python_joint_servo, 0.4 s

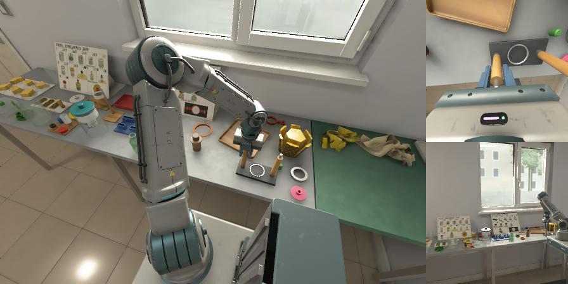R joints 56 41 -60 120 49 49 125, -32 -418 113, 0 0 -100, -100 1 0, 26. Torso joints 500. Base. Head -72 49. Camera -51 75 733, 21 -63 -75, -95 -32 0
arm.servo_j([0.976, 0.714, -1.042, 2.090, 0.854, 0.850, 2.187])
arm.gripper.move(0.026)
torso.move(0.500)
base.move(0.000, 0.000, 0.000)
head.move(-1.248, 0.850)

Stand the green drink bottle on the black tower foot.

arm.servo_j([0.960, 0.702, -1.065, 2.085, 0.835, 0.867, 2.208])
arm.gripper.move(0.052)
base.move(0.000, 0.000, -0.001)
